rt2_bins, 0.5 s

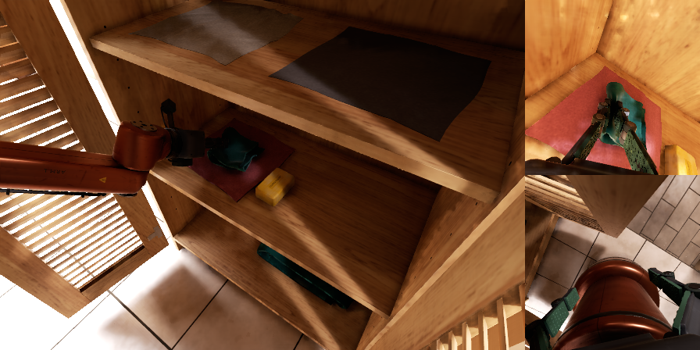R 267 -54 20, 0 0 -100, 0 -100 0, 138. L 322 680 46, 53 61 -59, 83 -51 23, 10. Camera 346 69 550, 10 68 -73, 99 -17 -2

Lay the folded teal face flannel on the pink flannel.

0 128 128 128 128 128 128 0 128 129 128 128 128 128 162
